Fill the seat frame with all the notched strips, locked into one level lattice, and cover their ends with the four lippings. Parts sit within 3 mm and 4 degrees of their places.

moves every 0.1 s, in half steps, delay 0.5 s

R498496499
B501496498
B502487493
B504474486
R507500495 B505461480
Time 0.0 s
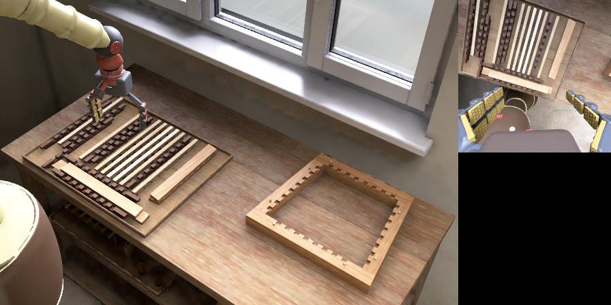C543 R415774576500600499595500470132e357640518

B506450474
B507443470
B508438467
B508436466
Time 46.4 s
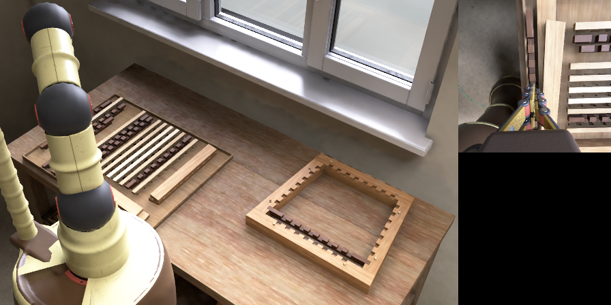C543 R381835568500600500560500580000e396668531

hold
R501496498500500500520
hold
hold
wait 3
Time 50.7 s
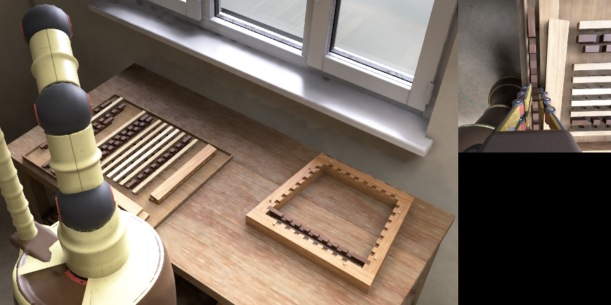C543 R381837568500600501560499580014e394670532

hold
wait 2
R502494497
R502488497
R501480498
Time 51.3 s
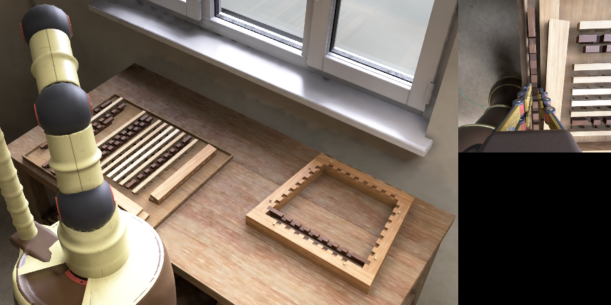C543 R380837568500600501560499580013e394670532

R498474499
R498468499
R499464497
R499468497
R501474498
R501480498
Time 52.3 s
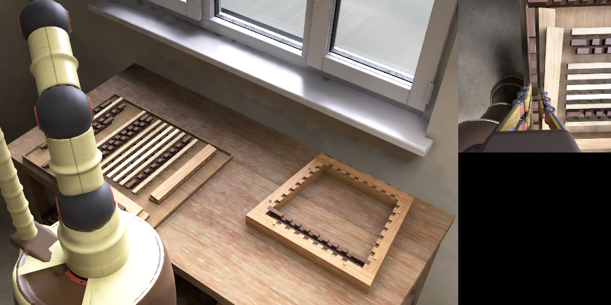C543 R380829567500600501560499580013e396664527

hold
hold
hold
hold
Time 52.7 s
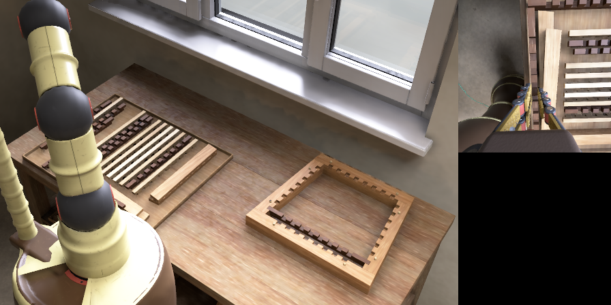C543 R381826567500600501560499580013e397662525

R508492498
R520488498
R532482497
R544478496
R559474495
R572472491499500497500
R588474484
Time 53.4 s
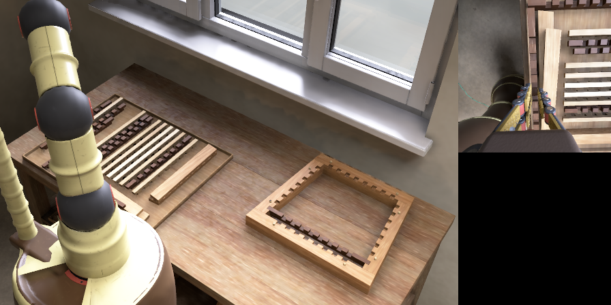C543 R381826567500600501560499580013e397662525

R597480476
R601490473
R601496473499502497500
R597498473
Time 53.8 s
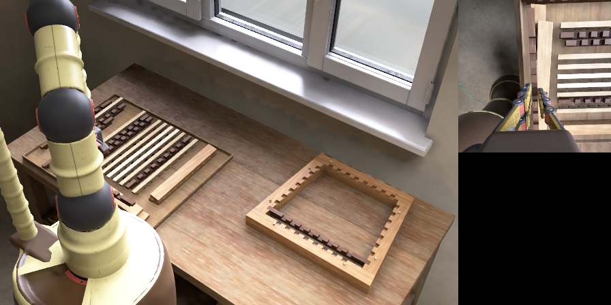C543 R390822567500600501560500580013e403658522

R593498471e548496500
R596494475
R601492478
R605494478
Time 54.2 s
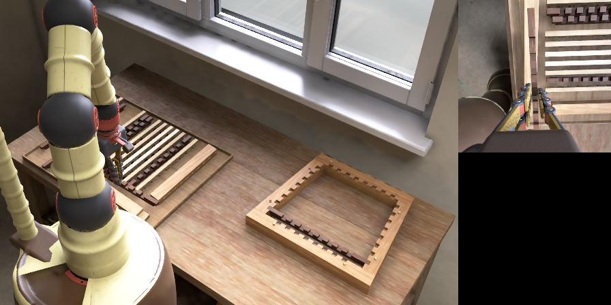C543 R410819563500600501560500580013e414655518

R606496476
R607498472
R603498470
R602498471
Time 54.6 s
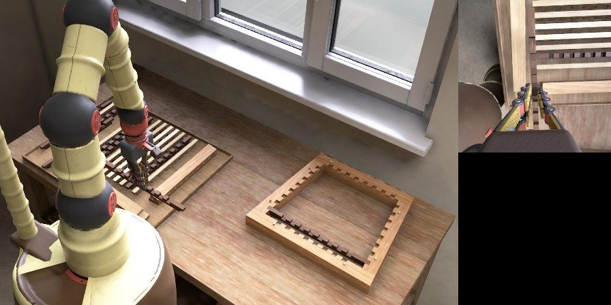C543 R430818558500600501560499580013e425653516

R600498475
R601496478
R604494477
R605494475
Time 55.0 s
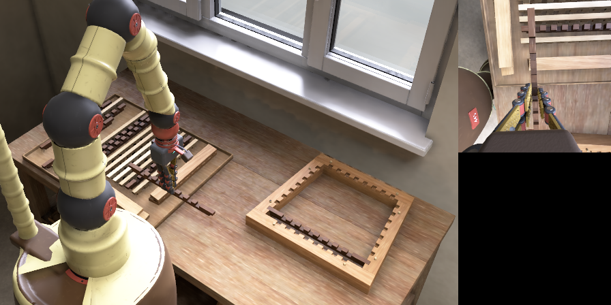C543 R452818553500600501560500580013e438653513

R605494475
R600494475
R597496476
R597498476
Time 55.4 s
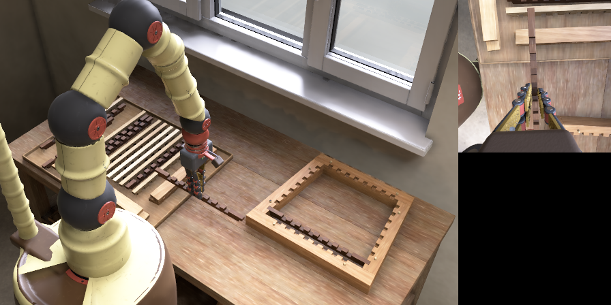C543 R474818548500600501560499580013e449655510

R599500477
R599500477
R599500477
R599500477501500498500
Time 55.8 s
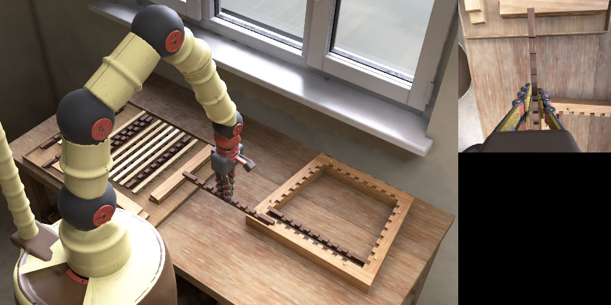C543 R495817544500600501560499580013e460657507

R598500474
R598498474
R597496476499502497500
R589496478
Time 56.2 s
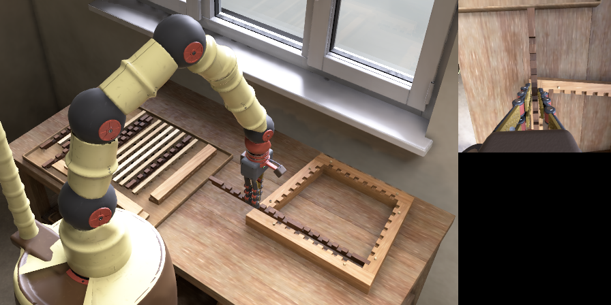C543 R516818539500600501560499580013e471661504

R582494478
R574494480
R566498483
R549512487
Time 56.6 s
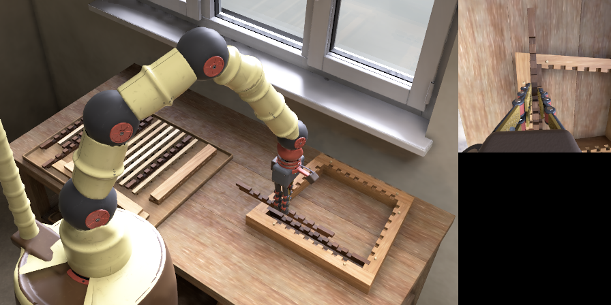C543 R538818533500600501560499580013e482667501

R532524493
R514530496
R504528498
R499520497
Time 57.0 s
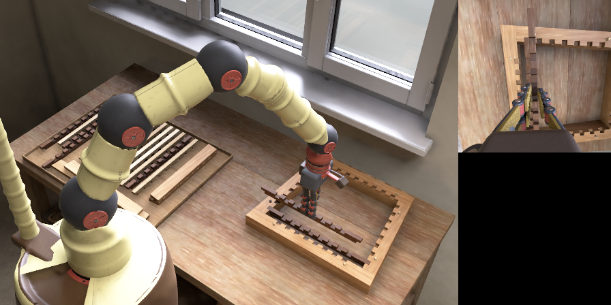C543 R556818529500600501561499579013e491673498

R499514497
hold
hold
hold
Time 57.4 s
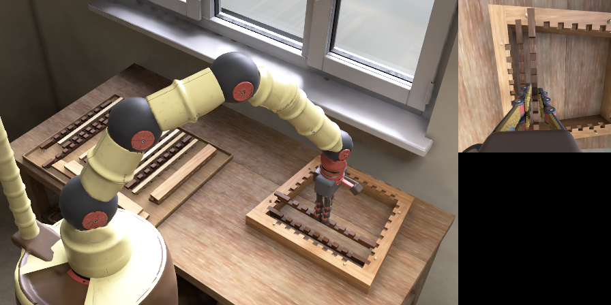C543 R564823527500600501561499579013e497679498

R497496501
hold
hold
hold
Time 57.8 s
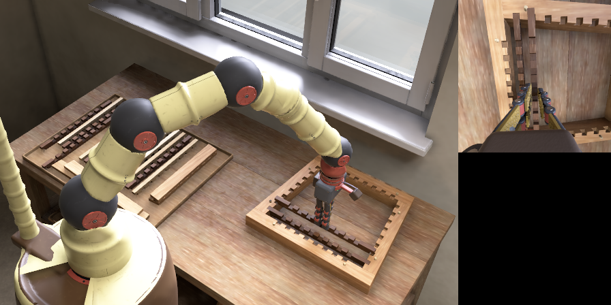C543 R565827527501600501561499579013e498682499

hold
hold
R496494500
R495494501
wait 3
R498498499
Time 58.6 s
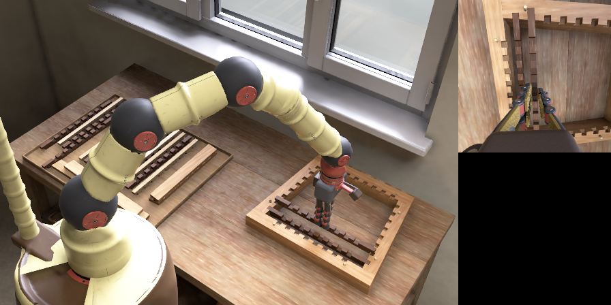C543 R565827527501600501561499579013e498682499

R498502499
R498506499
R498508499499500502500
R500506500
R501504503
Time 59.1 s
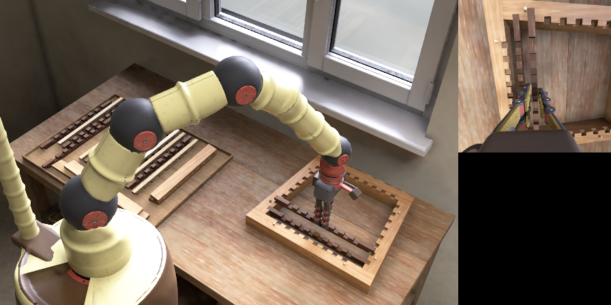C543 R564827527501600501561499579013e498681499

R499502502
R497500501
R497498498
hold
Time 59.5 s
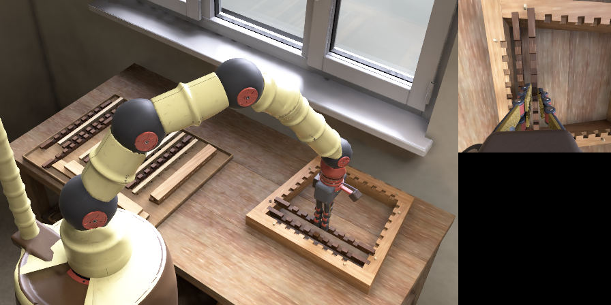C543 R564829527500600500561500579013e499683499

hold
hold
hold
hold
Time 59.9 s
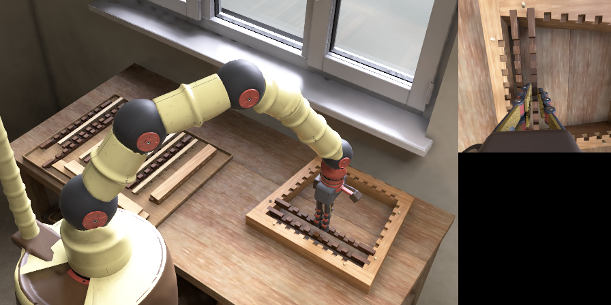C543 R565830527500600500561500579013e500684500

hold
hold
R497496501500498500500
R497498501
R497502501
hold
R496500500
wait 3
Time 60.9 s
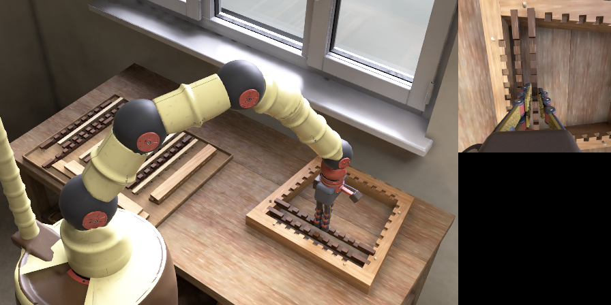C543 R565830527500600500560500580013e500684500

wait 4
R498498499
hold
R498500499
hold
R497498498
R497498498500502500500
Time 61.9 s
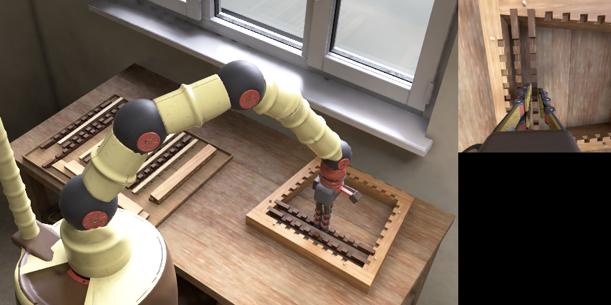C543 R565831527500600500560500580013e500685500

hold
R497498498
hold
hold
R498496499
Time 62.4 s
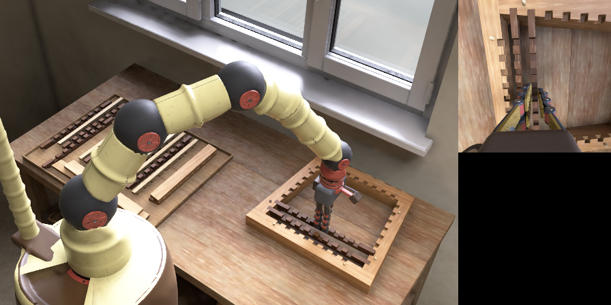C543 R565831527500600500560500580013e500685500

hold
R500498500
hold
R497498501
R497496501
hold
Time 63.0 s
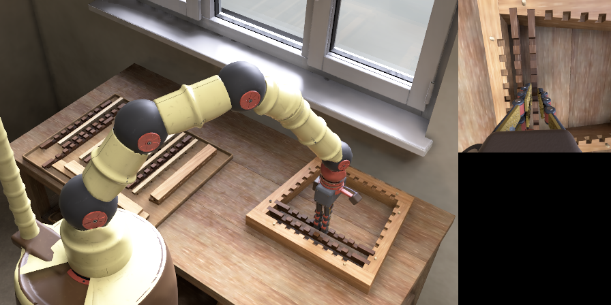C543 R565832527500600500561500579013e500685500

hold
hold
hold
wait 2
R498498499
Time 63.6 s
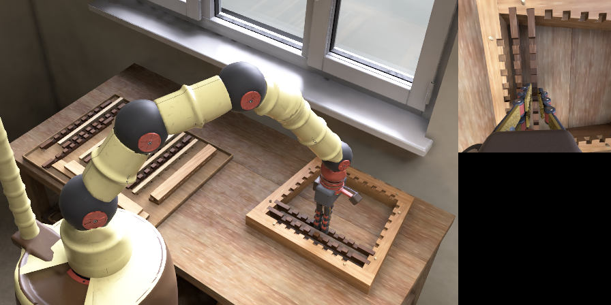C543 R565832527500600500561500579013e501686500

R498500499
R498502499
hold
hold
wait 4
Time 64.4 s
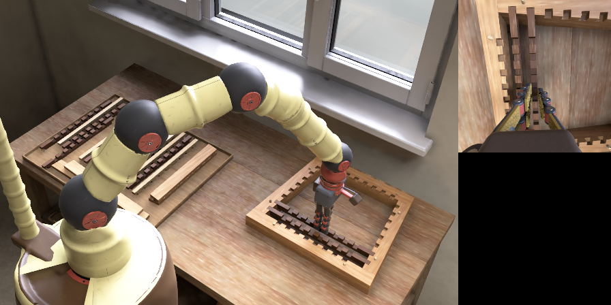C543 R565833527500600500561500579013e501686500

hold
hold
hold
R496498500
hold
R496496500
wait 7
R498498499
hold
R499498497
hold
hold
hold
hold
hold
hold
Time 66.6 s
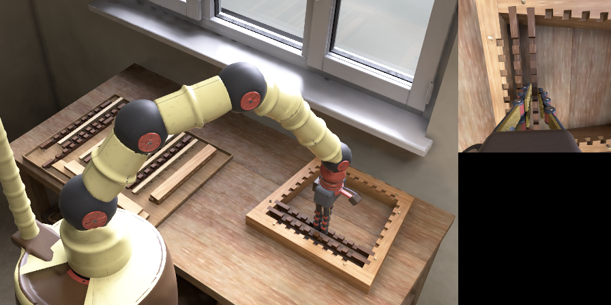C543 R565833527500600500561500579013e501686500

R497498501
hold
hold
hold
R495498501
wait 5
R497500501500500500514
R497500501500500500510
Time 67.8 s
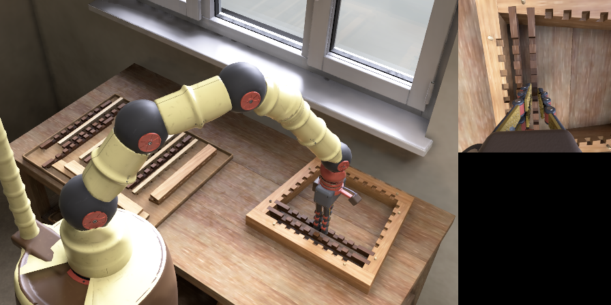C543 R565833527500600500561500579013e501686500

hold
hold
hold
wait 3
R497494498
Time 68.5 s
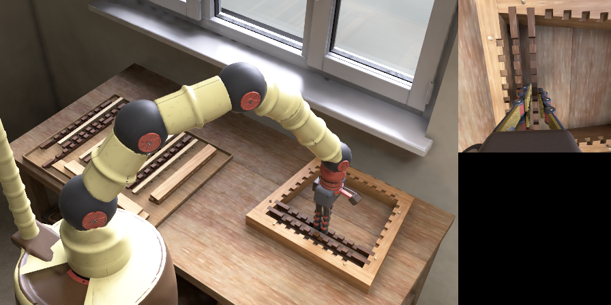C543 R565833527500600500561500579013e501686500

hold
hold
hold
R497488501
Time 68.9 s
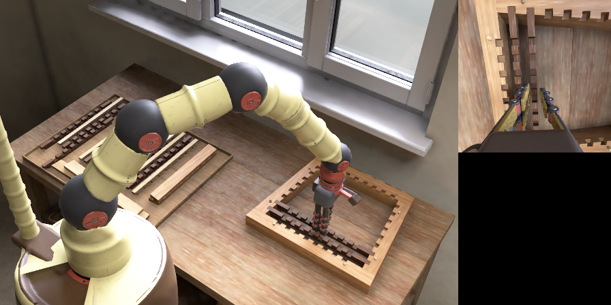C543 R564833527500600500561500579023e501686500

R497476501
R495462501
R489452503500498500500
R470448508500494500500
R447452516500488500500
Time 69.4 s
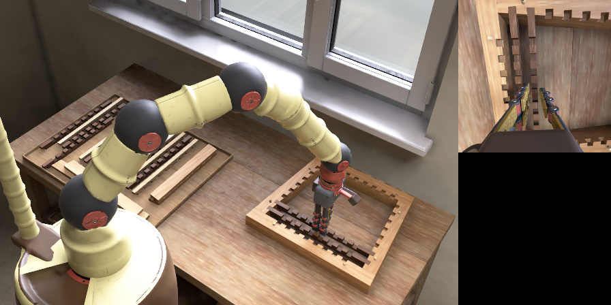C543 R564833527500600500561500579023e501686500

R423468525500484500500
R411482534500482500500
R403496539499480502500
R406498543499480502500
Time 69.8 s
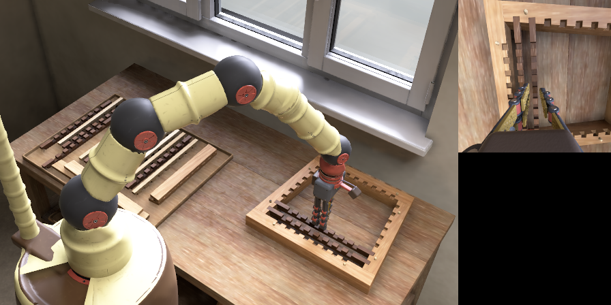C543 R563825528500600500560500580023e498681499

R404498542500480500500
R402494541500480500500
R401494540501480503500
R404494542501480503500
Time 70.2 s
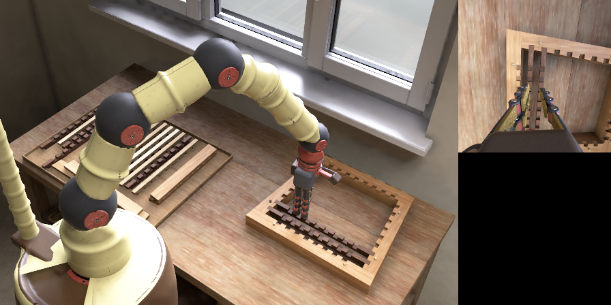C543 R547820534501600500550499587023e488672501

R406496538502480501500
R407496536502480501500
R404496537502480501500
R402496538501480503500
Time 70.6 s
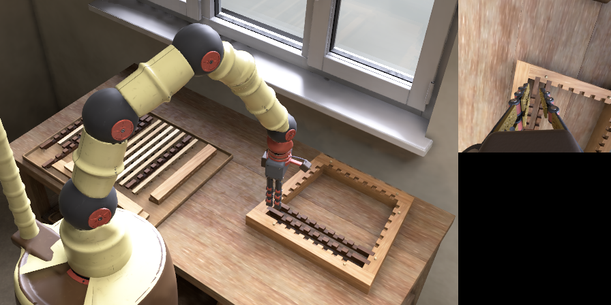C543 R527820542501600500537500593023e478667507

R401498535499480502500
R404496534502480501500
R404494534502480501500
R407492536501480503500
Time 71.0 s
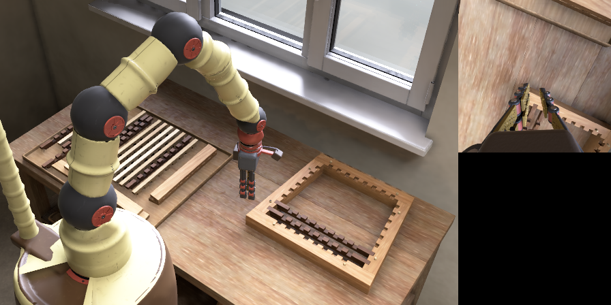C543 R507820551501600500522500597023e468663511

R409496537501480503500
R411498538501480503500
R409496537501480503500
R404494537502480501500
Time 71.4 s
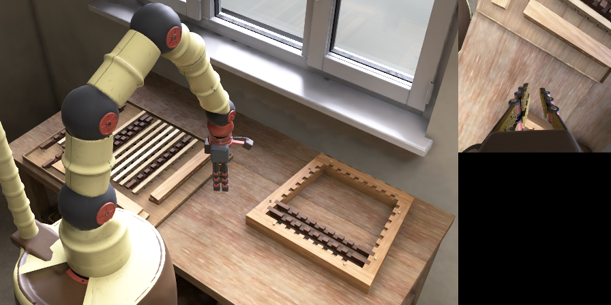C543 R487820558501600500508500600023e457660516

R400496537502480501500
R398498536501480503500
R402496538501480503500
R407494541501480503500
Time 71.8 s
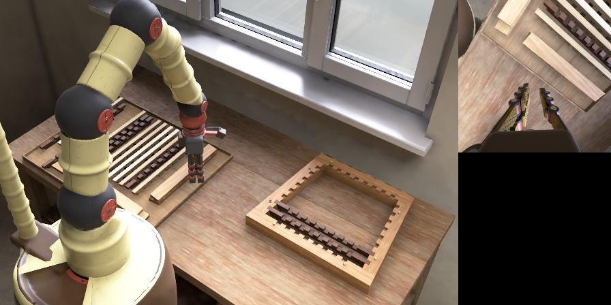C543 R467819567501600500493501600023e446659521

R407496541501480503500
R407500541501480503500
R405500540501480503500
R403498539501480503500
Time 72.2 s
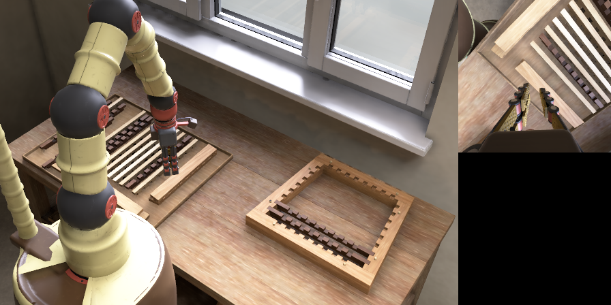C543 R446819574501600500478501598023e434659525

R404496542502480504500
R405498540502480504500
R405498540502480501500
R405496540502480501500
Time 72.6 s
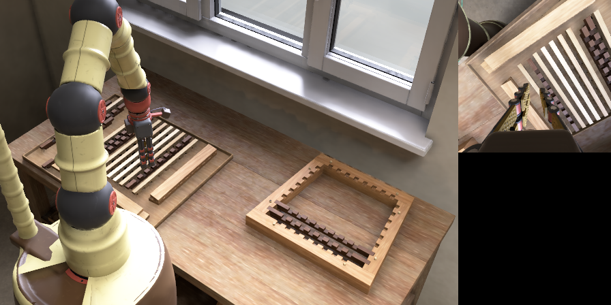C543 R427819583501600499464501593023e423660530

R404494542501480503500
R406492543501480503500
R407494541501480503500
R409494537501480503500
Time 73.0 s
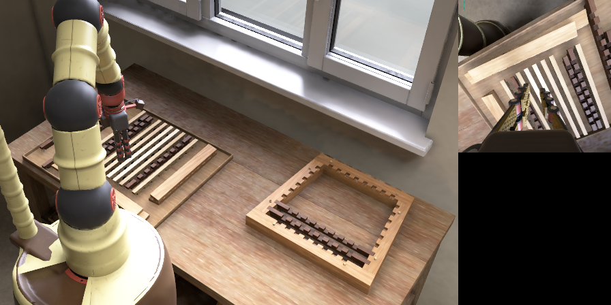C543 R407819592501600500450500587023e413663534

R407496536502480501500
R409496537502480501500
R414496536502480501500
R421500533501482503500
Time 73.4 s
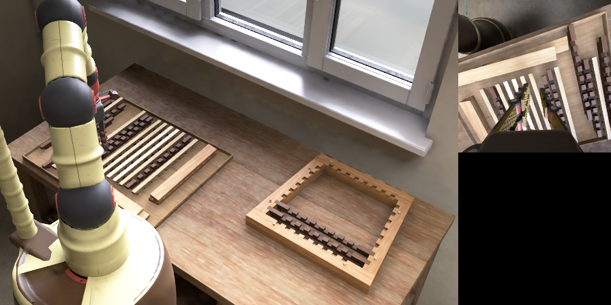C543 R387819601501600500438501579023e402667538

R434516526501486503500
R451534518502490501500
R470544508502494501500
R486544501
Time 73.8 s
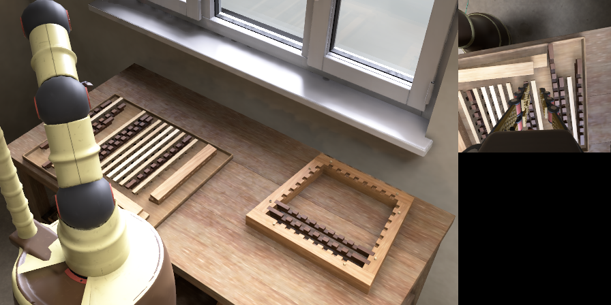C543 R367819609501600500427501568023e391672542

R498538496
R501528494
R501518494
R500514496
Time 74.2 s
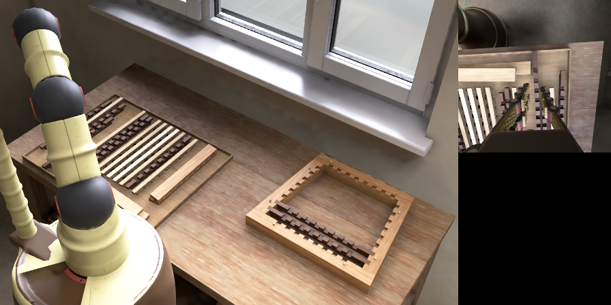C543 R354824615501600500421501561023e383680546

R499506497
hold
hold
R502496497
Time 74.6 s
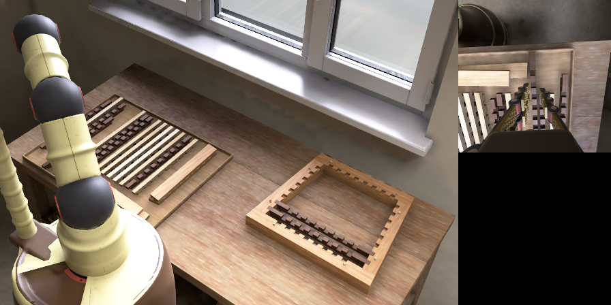C543 R354832615501600500421500561023e381686549

hold
hold
hold
hold
hold
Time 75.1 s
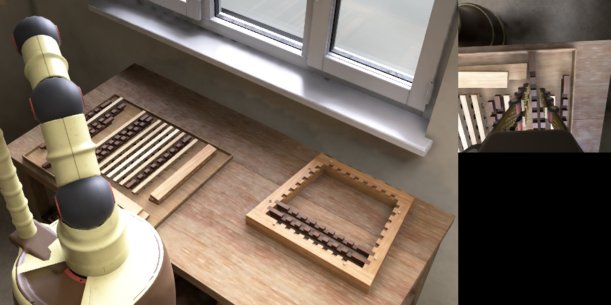C543 R353834615500600501421500561023e381687550

hold
hold
R503496495
hold
hold
R501496498
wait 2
R501498498
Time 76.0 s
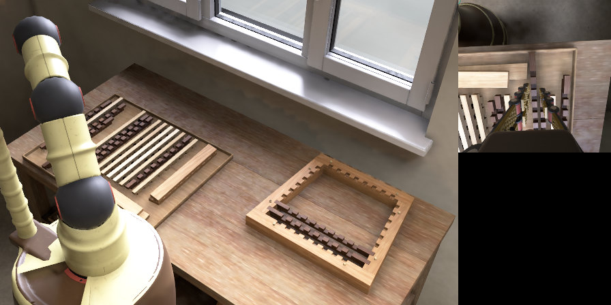C543 R354834614500600501421500561023e381687550

R501500498500498500500
R502506501
R502512501
R503514499
R501512498
R501510498502500501500
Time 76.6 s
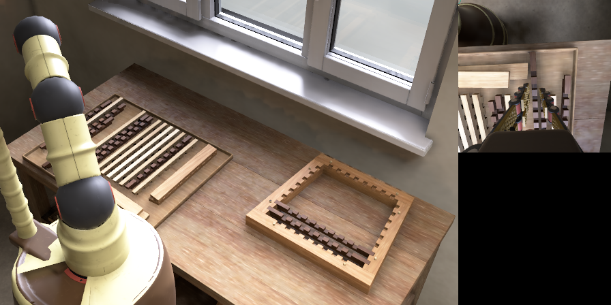C543 R354834614500600501421500561023e381687550

R502506497
R502502497
hold
R501498498
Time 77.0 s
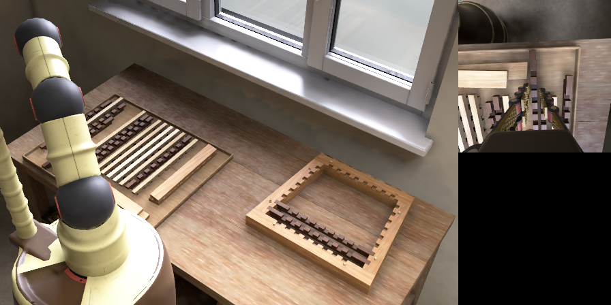C543 R354837615500600500420500560023e381690551

hold
hold
hold
R499496497500500500486
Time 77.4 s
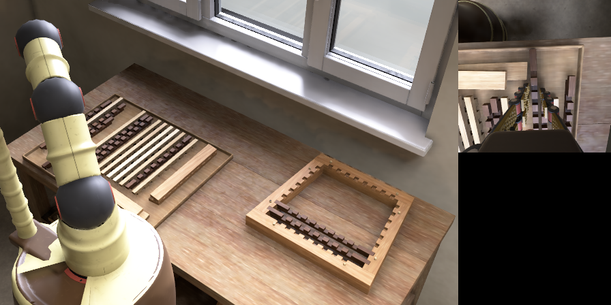C543 R354839615500600501420500560023e381691552

hold
hold
hold
hold
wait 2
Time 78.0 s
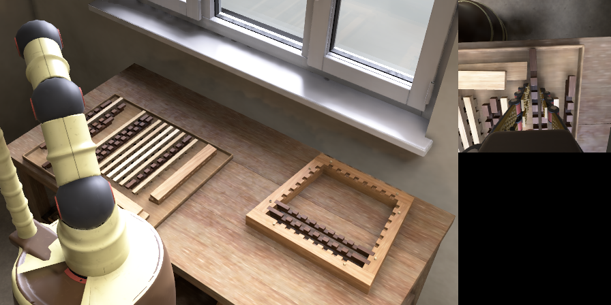C543 R354840615500600501420500560023e381691552

R502494497500500500495
hold
R501496498
hold
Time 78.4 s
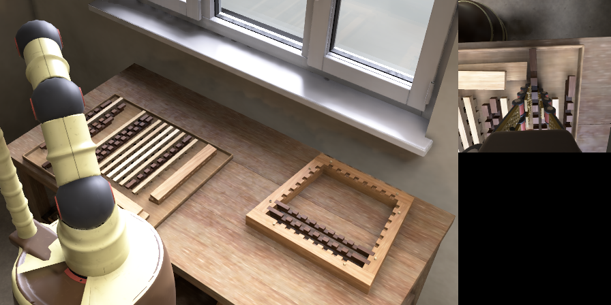C543 R354840615500600501420500560014e381691552

hold
hold
R502486497
R502476497
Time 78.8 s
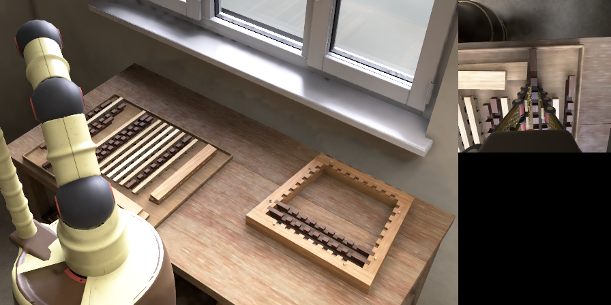C543 R355840615500600500420500560013e381691552

R500462496
R501452494
R512438491500502500500
R529430487500506500500
R558444480500512500500
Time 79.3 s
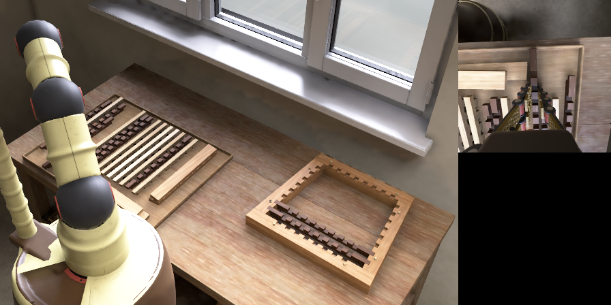C543 R355839615500600500420500560013e381691552

R582468474500518500500
R595484472498520499500
R597488473498520499500
R597492468498522499500
